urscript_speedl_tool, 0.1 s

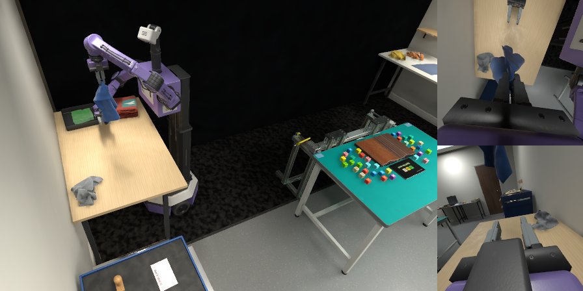R -658 1209 1570, 45 -9 -89, -89 0 -45, 44. L -571 819 1429, 0 100 0, 89 0 46, 11. Base. Camera 2219, 5 65 76, 100 -8 0

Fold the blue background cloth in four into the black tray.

speedl(in_tool([0.000, 0.000, 0.000, 0.00, 0.00, 0.00]), a=5) # right
rq_move(136) # right
speedl(in_tool([0.000, 0.000, 0.000, 0.00, 0.00, 0.00]), a=5) # left
rq_move(240) # left
set_base([0.000, 0.000, 0.00])
